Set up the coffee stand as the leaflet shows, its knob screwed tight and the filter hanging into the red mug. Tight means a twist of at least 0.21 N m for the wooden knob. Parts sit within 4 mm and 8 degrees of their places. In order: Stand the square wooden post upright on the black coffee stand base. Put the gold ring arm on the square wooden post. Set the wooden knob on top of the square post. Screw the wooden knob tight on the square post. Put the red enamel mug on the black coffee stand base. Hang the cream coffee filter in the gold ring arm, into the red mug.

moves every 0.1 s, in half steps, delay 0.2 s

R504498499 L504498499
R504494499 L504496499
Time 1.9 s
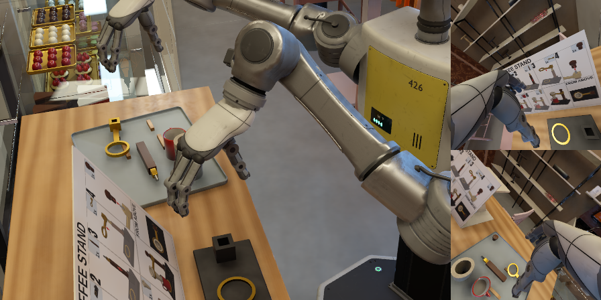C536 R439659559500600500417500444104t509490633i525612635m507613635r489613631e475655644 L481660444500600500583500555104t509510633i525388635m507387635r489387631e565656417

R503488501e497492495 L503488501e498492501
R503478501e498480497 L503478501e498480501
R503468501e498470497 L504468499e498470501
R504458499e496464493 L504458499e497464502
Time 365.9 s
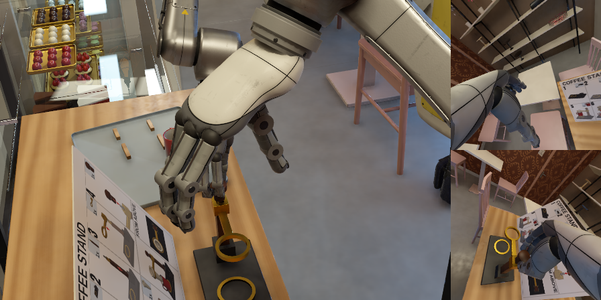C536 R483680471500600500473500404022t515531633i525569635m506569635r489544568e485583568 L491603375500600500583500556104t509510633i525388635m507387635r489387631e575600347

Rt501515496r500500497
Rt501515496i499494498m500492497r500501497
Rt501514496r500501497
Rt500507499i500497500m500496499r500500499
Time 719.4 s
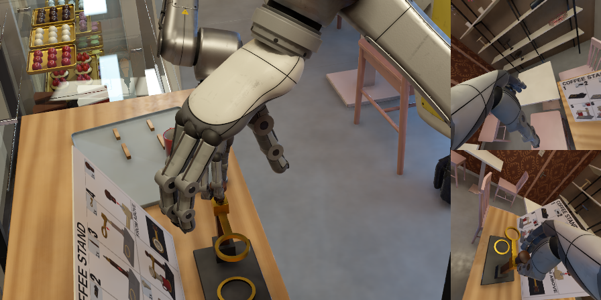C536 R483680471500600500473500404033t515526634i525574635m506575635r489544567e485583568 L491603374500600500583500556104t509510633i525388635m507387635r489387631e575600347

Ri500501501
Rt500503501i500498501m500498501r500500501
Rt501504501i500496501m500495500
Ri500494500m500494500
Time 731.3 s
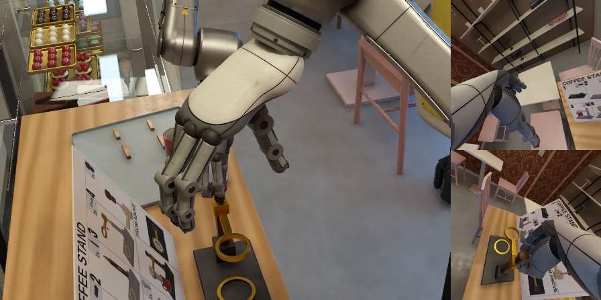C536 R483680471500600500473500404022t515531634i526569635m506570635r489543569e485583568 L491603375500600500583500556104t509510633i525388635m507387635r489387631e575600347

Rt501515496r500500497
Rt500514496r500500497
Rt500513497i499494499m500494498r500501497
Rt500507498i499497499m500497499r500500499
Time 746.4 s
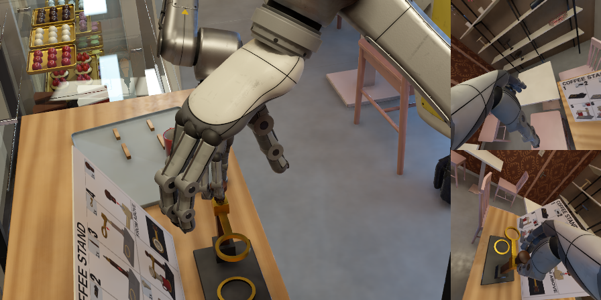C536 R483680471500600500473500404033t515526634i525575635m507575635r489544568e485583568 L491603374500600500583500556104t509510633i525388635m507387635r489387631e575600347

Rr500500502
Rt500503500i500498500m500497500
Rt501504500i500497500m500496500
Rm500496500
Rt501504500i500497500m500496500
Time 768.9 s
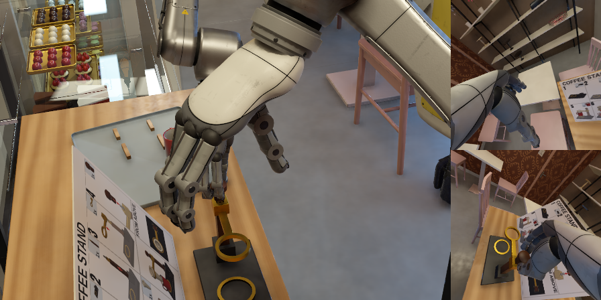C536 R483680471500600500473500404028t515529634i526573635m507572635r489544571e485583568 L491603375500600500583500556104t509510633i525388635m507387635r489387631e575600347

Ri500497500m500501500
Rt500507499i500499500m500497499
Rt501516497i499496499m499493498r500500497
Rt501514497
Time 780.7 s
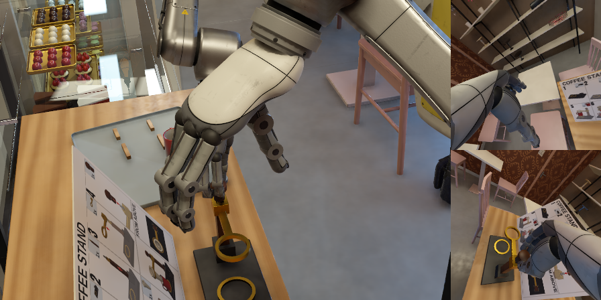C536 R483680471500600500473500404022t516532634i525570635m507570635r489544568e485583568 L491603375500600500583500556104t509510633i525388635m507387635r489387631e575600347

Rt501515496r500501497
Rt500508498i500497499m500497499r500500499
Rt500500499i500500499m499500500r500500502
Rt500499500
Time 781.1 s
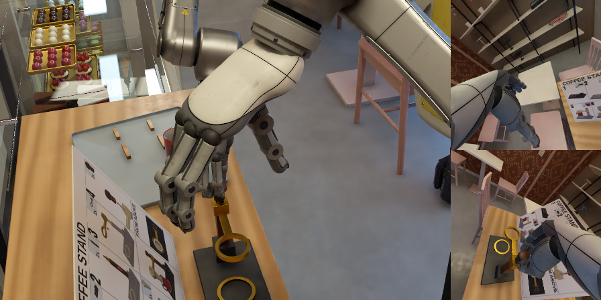C536 R483680471500600500473500404022t515532634i525570635m507570635r489544564e485583568 L491603375500600500583500556104t509510633i525388635m507387635r489387631e575600347

Ri500501500m500501500
Rt500500499
Rt500500499i500502501m500502500
Rt500497499i500504500m500504499
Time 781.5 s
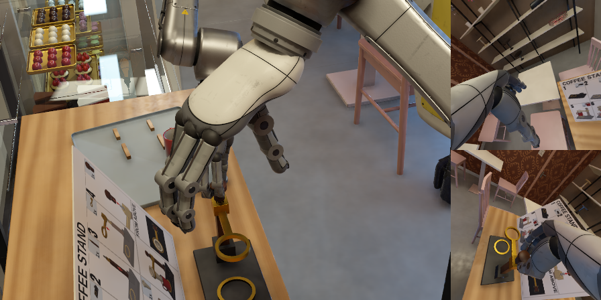C536 R483680471500600500473500404026t515529634i525571634m506571635r489544566e485583568 L491603374500600500583500556104t509510633i525388635m507387635r489387631e576600347

Rt499497500i500503500
Rm500503500
Rt500498501i500501501r500500503
Ri500502501m501501501r500500504
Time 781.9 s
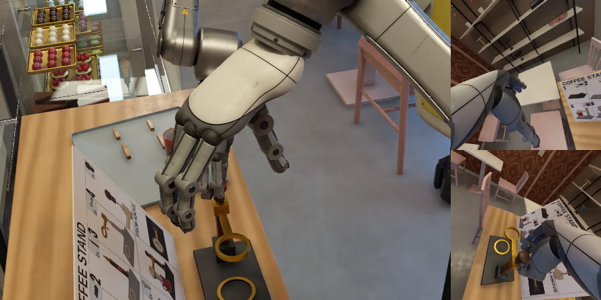C536 R483680471500600500473500404032t515527633i525574635m506575634r489544566e485583568 L491603374500600500583500556104t509510633i525388635m507387635r489387631e575600347

hold
Ri500501500r500500502
Rm500501500r500500502
Rt501504500i500495500m500496500
Rt501505500m500495500
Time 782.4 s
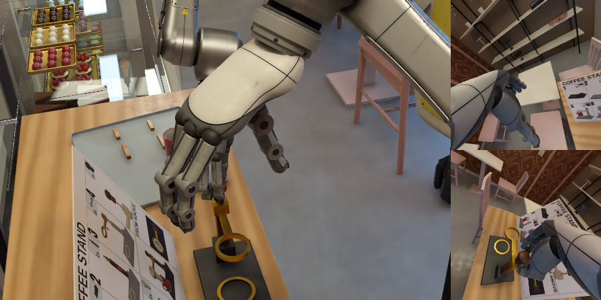C536 R483680471500600500473500404035t514525634i525576636m507576635r489544570e485583568 L491603375500600500583500556104t509510633i525388635m507387635r489387631e575600347

Rt501505500i500494500m500495500
Rt501504500i500496500m500495500
Rt500504499i500497499m500498499
Rt501513497i499494498m500494498r500500497
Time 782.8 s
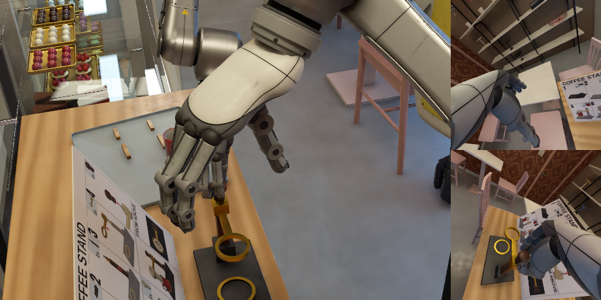C536 R483680471500600500473500404025t515529634i526570636m507571636r489544571e485583568 L491603375500600500583500556104t509510633i525388635m507387635r489387631e575600347

Rt502521493i499490497m499491496
Rt502520493i499491497r500500497
Rt502520494i499490497m499490496r500500497
Rt501519494r500500497
Rt501519495m500491497r500500497
Rt501518495m500492497r500500497
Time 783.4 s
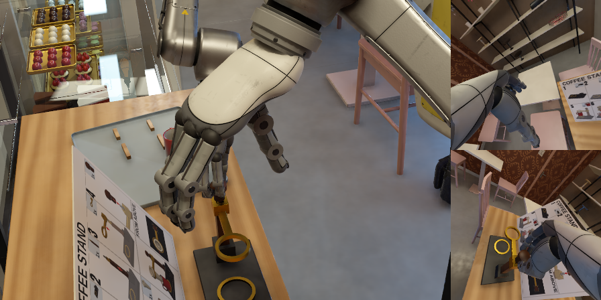C536 R483680471500600500473500404022t515532634i526569635m506569635r489544567e485583568 L491603375500600500583500556104t509510633i525388635m507387635r489387631e575600347

Rt501517495i498491497r500501497
Rt500509498i499496499m500496499r500500499
Rt500500499i501500500m500499500r500500502
Rt500499500i500501500m500501500
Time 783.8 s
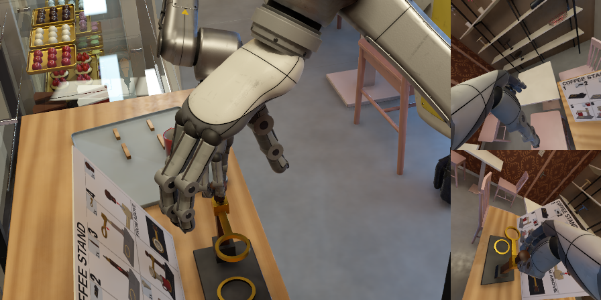C536 R483680471500600500473500404022t515531634i526569635m506569635r489544563e485583568 L491603375500600500583500556104t509510633i525388635m507387635r489387631e575600347

Ri500501500
Rt500501500m500501500
Rt500500499i500501500m500501500
Rt499496500i500505500m500505500
Rt499495500i500506500m500506500r500499503
Rr500499504
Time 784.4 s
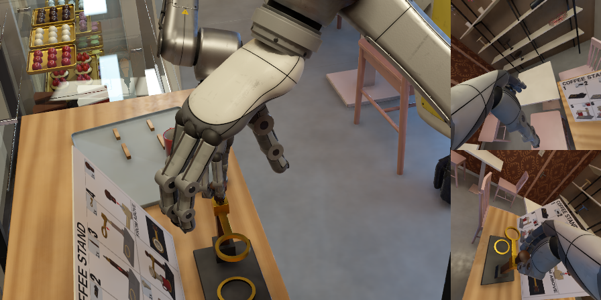C536 R483680471500600500473500404026t515529634i526570635m506571635r489544566e485583568 L491603374500600500583500556104t509510633i525388635m507387635r489387631e575600347

Rt500499500m500502500r500500504
Rr500500503
hold
hold
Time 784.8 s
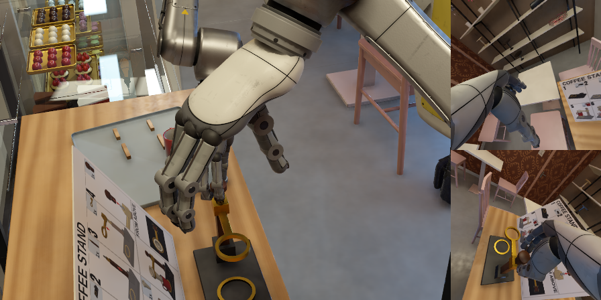C536 R483680471500600500473500404036t514525634i526576635m506577635r489543571e485583568 L491603374500600500583500556104t509510633i525388635m507387635r489387631e575600347

hold
Rt500503500i499497500m500497500
Rt501504500i499495500m500495500
hold
Rt500503500i500495500m500495500
Rt500503500m500496500
hold
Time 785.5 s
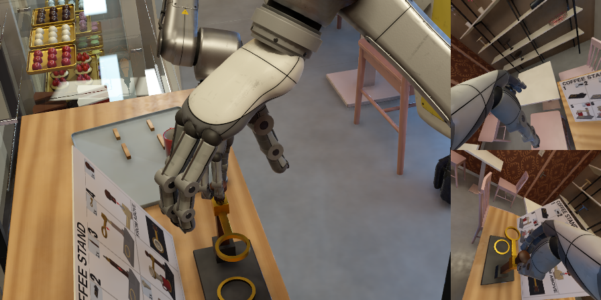C536 R483680471500600500473500404028t515528634i525571635m506572635r489543571e485583568 L491603374500600500583500556104t509510633i525388635m507387635r489387631e575600347

Rt500504499m500498499
Rt501513496i499494498m500495497r500501497
Rt502521494i499490497m500491496r500500497
Rt502522493i498489496m500490496r500500497
Rt502522493i498489496m500489496r500500497
Rt502522493r500500497
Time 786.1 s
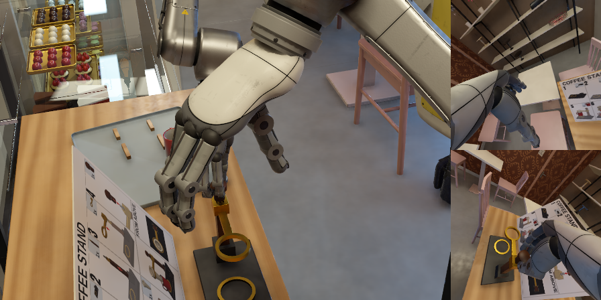C536 R483680471500600500473500404022t515531633i526569635m506569635r489544568e485583568 L491603375500600500583500556104t509510633i525388635m507387635r489387631e575600347

Rt502521493i499489497r500500497
Rt501521493r500501497
Rt501520494i499490497m500490497r500501497
Rt501510498i499495499m500495499r500500499
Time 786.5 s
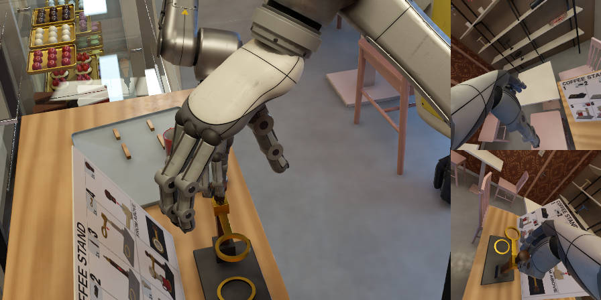C536 R483680471500600500473500404021t515531633i526568635m507569635r489544565e485583568 L491603374500600500583500556104t509510633i525388635m507387635r489387631e575600347

Rt500499500i499500500m500499500r500499502
Ri499501500m500500499
Rm500501499
Rt500500499i500501500
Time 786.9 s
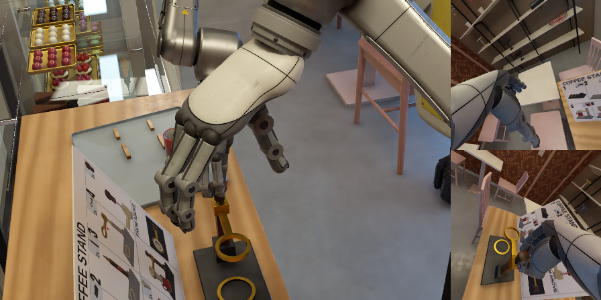C536 R483680471500600500473500404023t515530634i526569635m507569635r489544564e485583568 L491603375500600500583500556104t509510633i525388635m507387635r489387631e575600347

Ri500501500m500502500
Rt499496500i500505500m500505500
hold
hold
Rt500499500i500502500r500500503
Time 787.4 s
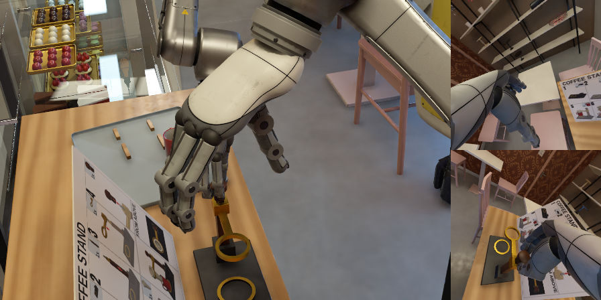C536 R483680471500600500473500404032t515526633i525574635m507575635r489544565e485583568 L491603374500600500583500556104t509510633i525388635m507387635r489387631e575600347

Rm500501500r500500504
Ri500501500r500500505
Rt500500501i500501500m500501501
hold
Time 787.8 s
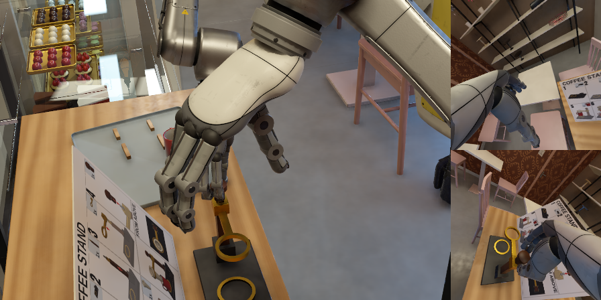C536 R483680471500600500473500404035t514525633i525576635m507576635r489543569e485583568 L491603374500600500583500556104t509510633i525388635m507387635r489387631e575600347

Rt500502500i500497500m500498500r500500501
Rt501505500i500495500m500495500
Rt501505500m500495500
Ri500495500m500495500
Rt500500499i501500500m500499500
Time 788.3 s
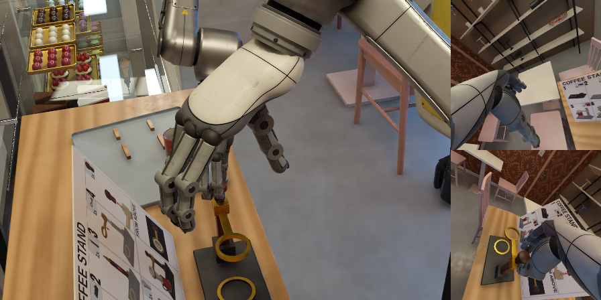C536 R483680471500600500473500404031t515527634i525574635m507574635r489543571e485583568 L491603374500600500583500556104t509510633i525388635m507387635r489387631e575600347

Rt500507498i500498499m500498499r500500499
Rt501516496i499494498m500494497r500500497
Rt502520494i498491497m499491496
Rt501518495r500500497
Rt501519495i499491498m499491497r500500497
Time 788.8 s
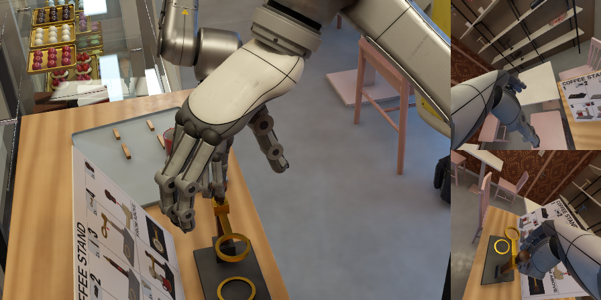C536 R483680471500600500473500404023t515531634i526570635m507570635r489543569e485583568 L491603375500600500583500556104t509510633i525388635m507387635r489387631e575600347

Rt501519494m500491497r500500497
Rt501520494i499490498r500500497
Rt501520494r500501497
Rt500510498i499495499m500496499r500500499
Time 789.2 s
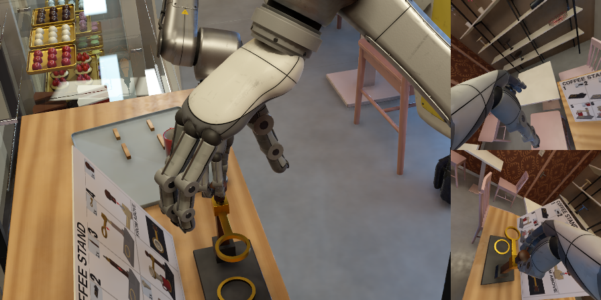C536 R483680471500600500473500404022t516532634i526569635m506570635r489544566e485583568 L491603375500600500583500556104t509510633i525388635m507387635r489387631e575600347

Rt500501500i500500499m499500500r500500502
Rt500499500i500501500m500501500
Ri500501500
Rt500500499i500501500m500501499
